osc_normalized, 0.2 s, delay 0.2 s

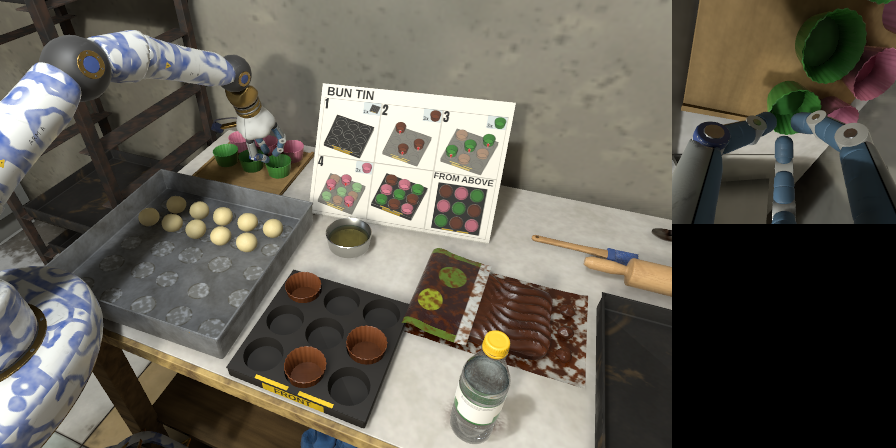R 758 -33 88, 33 0 -94, 94 0 33, 16, tips 0 -16 147, 13 8 147, -14 8 147. Base. Camera -77 -647 706, 68 35 -64, 44 -90 -3

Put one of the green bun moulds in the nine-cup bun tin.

[0.006, -0.002, -0.040, -0.001, 0.002, -0.014, 0.77, 0.000, 0.000, 0.000, 0.000, 0.000, 0.000, 0.000, 0.000, 0.000, 0.000, 0.000, 0.000]
